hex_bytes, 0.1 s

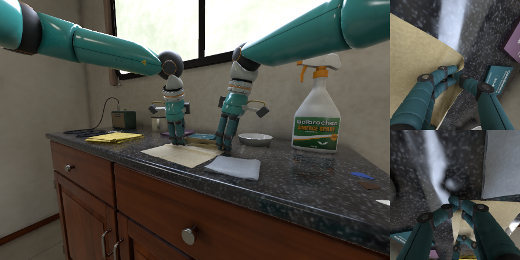R 86 104 423, -18 97 13, -54 2 -84, 0, tips 0 -1 143, 12 -4 144, -12 3 148. L -48 106 500, 7 92 39, 17 -39 90, 0, tips 0 5 145, 12 -4 147, -12 -4 146. Head 33 8. Camera 943, 0 14 99, 100 0 0

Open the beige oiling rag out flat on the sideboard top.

800800800800800800FFF8008008008008008008008008007FF80C80B8C7802800FFF800800800800800800800800800800800
